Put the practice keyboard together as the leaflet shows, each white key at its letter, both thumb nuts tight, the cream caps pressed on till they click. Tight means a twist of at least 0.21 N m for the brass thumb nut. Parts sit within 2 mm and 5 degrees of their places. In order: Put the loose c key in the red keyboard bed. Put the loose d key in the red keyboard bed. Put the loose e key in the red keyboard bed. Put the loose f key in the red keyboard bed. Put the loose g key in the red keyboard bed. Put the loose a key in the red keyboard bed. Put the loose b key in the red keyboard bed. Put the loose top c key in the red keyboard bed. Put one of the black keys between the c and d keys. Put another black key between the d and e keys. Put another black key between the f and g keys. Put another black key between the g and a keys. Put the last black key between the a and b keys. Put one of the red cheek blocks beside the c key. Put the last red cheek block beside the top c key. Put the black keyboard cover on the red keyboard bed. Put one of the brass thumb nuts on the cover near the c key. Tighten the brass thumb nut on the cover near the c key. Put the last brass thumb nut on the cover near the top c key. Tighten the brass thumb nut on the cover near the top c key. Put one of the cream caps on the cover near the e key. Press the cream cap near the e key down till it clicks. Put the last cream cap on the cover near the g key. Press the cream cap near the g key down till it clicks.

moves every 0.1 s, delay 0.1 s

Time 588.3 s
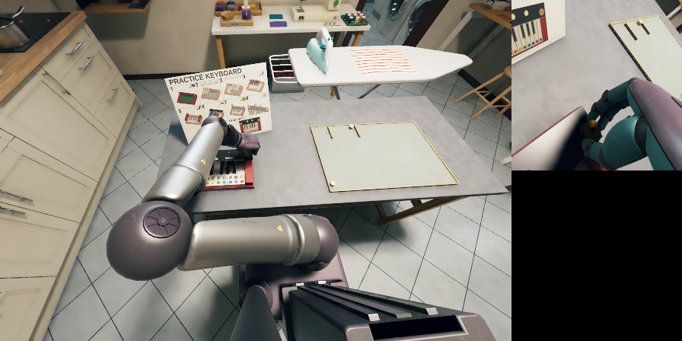C559 R490646359499600499595501532019t515529624i523564625m506561624r490543556l478542551e461565265 E496560

R499501501499555499500t505515496i499492498m500495499
R499501501499555499500t505517495i499491497m500494498
R500501501499555500500t505518494i499490497
R500501501499555500500m500493497e497522551
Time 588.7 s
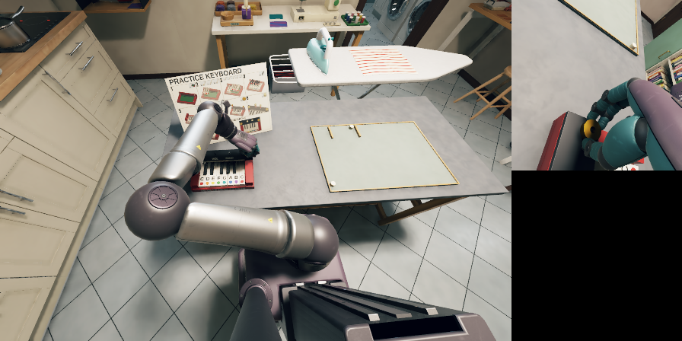C559 R490647359499600500596500470018t515529624i523564625m505561624r490543556l478542551e456574279 E496560

R500500501499549500500t505517495
R500500500498541500500
R501500500499528500500
hold
